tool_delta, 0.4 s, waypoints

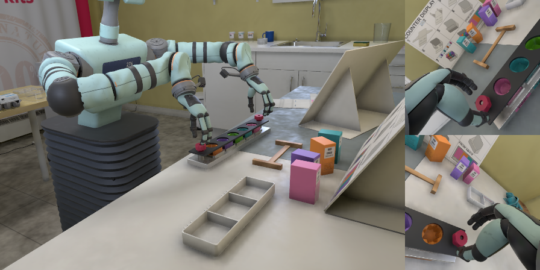R -21 305 843, 0 100 0, 46 -1 -89, 44, tips 12 11 104, 20 67 105, 5 68 105. L 174 310 1087, 0 100 0, -68 0 73, 45, tips 13 -10 104, 20 -67 105, 5 -68 105. Base. Camera 384, -2 33 94, 100 5 0

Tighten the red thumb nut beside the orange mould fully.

R457491435500500449501t500499500i500500500m500500500 L477539432500500521499t500500500i500500500m500500499 B500500500
